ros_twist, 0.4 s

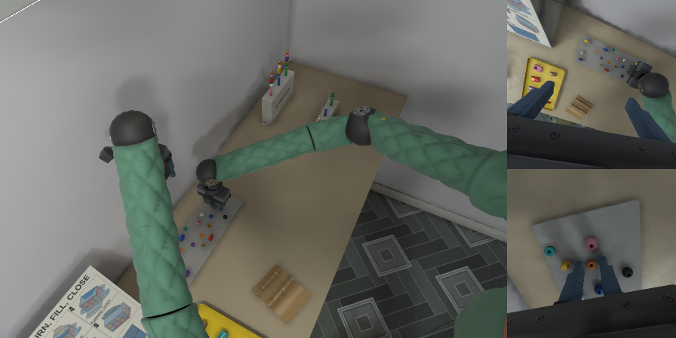R 874 -364 21, 0 0 -100, -99 15 0, 24. L 888 -150 421, 0 0 -100, 0 -100 0, 110. Base. Camera 501 207 1123, 22 -56 -80, -94 -33 -2

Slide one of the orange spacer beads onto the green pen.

right_twist: {linear: {x: 0.002, y: -0.001, z: 0.004}, angular: {x: 0.00, y: 0.00, z: 0.00}}
right_gripper: {position: 0.010}
left_twist: {linear: {x: 0.000, y: 0.000, z: 0.000}, angular: {x: 0.00, y: 0.00, z: 0.00}}
left_gripper: {position: 0.110}
cmd_vel: {linear: {x: 0.000, y: 0.000}, angular: {z: 0.000}}
